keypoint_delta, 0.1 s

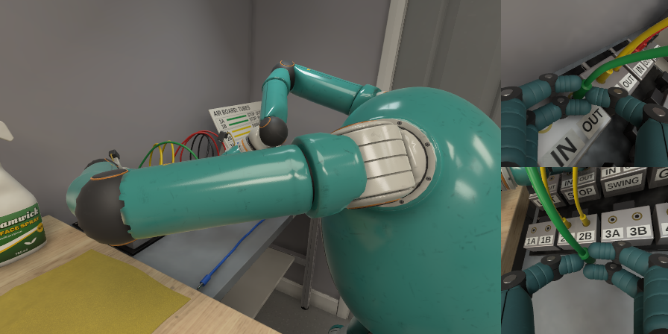R -119 290 690, -76 64 11, 39 30 87, 1, tips 0 -9 129, 12 12 131, -12 6 130. L -325 333 779, -4 45 89, 93 -32 20, 0, tips 0 9 130, 12 -11 132, -12 0 126. Base. Camera 1262, 1 33 94, 100 -3 0

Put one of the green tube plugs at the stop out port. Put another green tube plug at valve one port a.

R500500500501501504497498496t500511492i500481485m500505504 L499499500514500502485508495t500508500i500494499m500483505 B500500500
